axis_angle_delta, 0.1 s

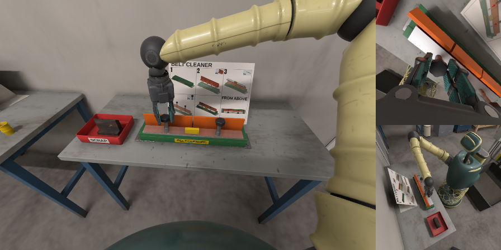R 576 39 944, 1 0 -100, 22 -98 0, 38. Camera 134 -9 1287, 74 -7 -67, -10 -99 0

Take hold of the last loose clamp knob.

position: -0.1 0.1 0.0; rotation: 0.00 0.02 -1.00 26.0; gripper: 0.0
